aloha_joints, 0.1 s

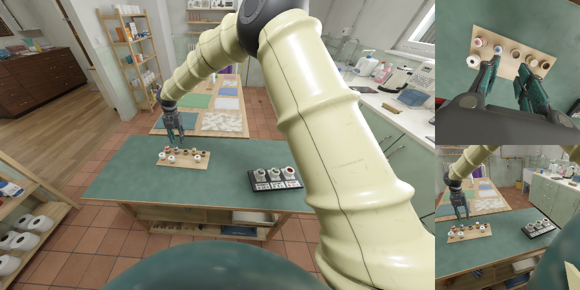R joints 129 -15 41 81 -29 -54 55, 716 258 143, 0 -1 -100, 0 -100 1, 38. Torso joints 640. Camera 133 5 645, 73 5 -68, 6 -100 0
[2.256, -0.257, 0.717, 1.420, -0.500, -0.947, 0.969, 0.34, 0.640]

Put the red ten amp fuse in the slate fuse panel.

[2.172, -0.292, 0.770, 1.299, -0.573, -1.006, 1.018, 0.34, 0.640]
